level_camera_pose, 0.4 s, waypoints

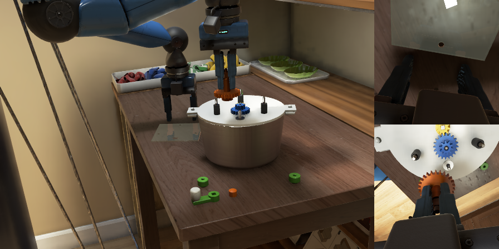R 63 242 855, 0 100 0, 99 0 -13, 13. L -49 427 1184, 1 100 0, -99 1 13, 65. Base. Camera 447, -3 36 93, 100 8 0
R516560464500600500599500487013 L488607546501600500401501513065 B500500500

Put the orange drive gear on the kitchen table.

R509559462500600500599500487000
